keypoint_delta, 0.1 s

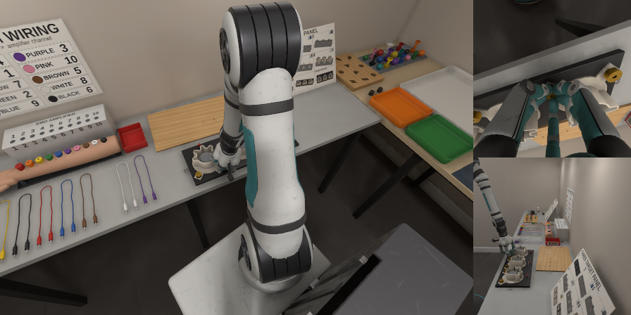R -50 778 539, -17 96 21, -67 -27 70, 14, tips 0 -14 145, 13 -4 145, 10 11 144, -7 15 145, -16 -7 147. Base. Head -37 54. Camera 816, 0 80 59, 100 0 0

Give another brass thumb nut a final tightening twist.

R501501502504502496498499504t502523483i474515477m469483474r508465473l537506470 E501500
